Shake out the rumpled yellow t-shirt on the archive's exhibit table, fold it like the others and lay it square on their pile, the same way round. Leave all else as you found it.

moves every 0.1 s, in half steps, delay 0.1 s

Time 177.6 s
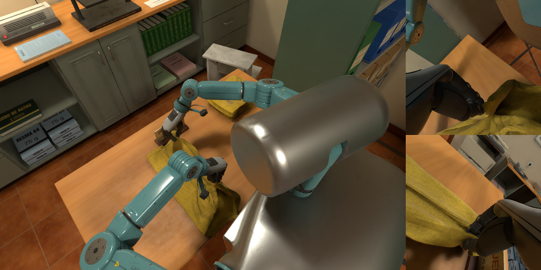C552 R460700400501600500416500446000t515538625i522552626m503553625e549651407 L500693347500600500424500435000t514462625i522452625m506452625e437651276

R493506494 L480514481
R496510493 L480514481
R496512493 L480516481
R495514495 L480518481
R495512495 L483516484
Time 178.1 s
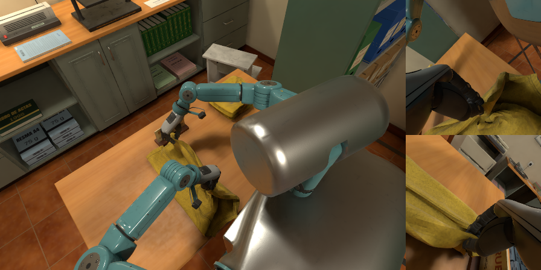C552 R459703399501600500416500446000t515538625i522552626m503553625e548652406 L495697342500600500424500435000t514462625i522452625m506452625e435653268

R497510495 L485514486
R499506498 L490512489
R500504498 L496508493
L499504498
R500502500
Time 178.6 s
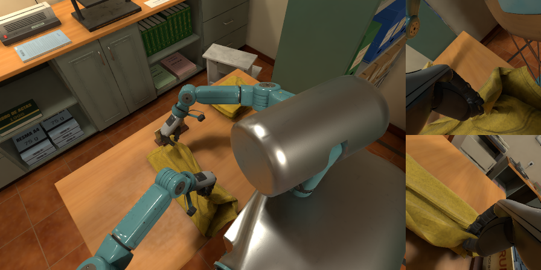C552 R458704398500600500416500446000t515538625i522552626m503553625e547653406 L493700339500600500424500435000t514462625i522452625m506452625e434653265

hold
hold
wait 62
R501502502 L500504500
R503506503 L500508500
R505510505 L500512498
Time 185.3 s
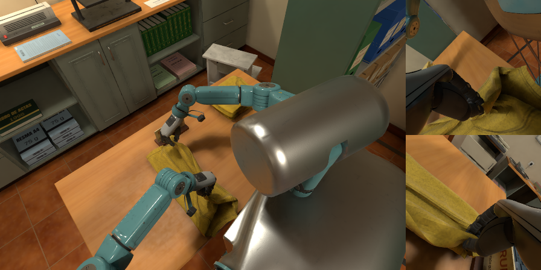C552 R458705398501600500416500446000t515538625i522552626m503553625e547653406 L492701339500600500424500435000t514462625i522452625m506452625e434654265

R507514506 L499514498
R509516504 L498516500
R509514504501500502500 L498516500
R507514504 L499516498
R505516503 L499516498
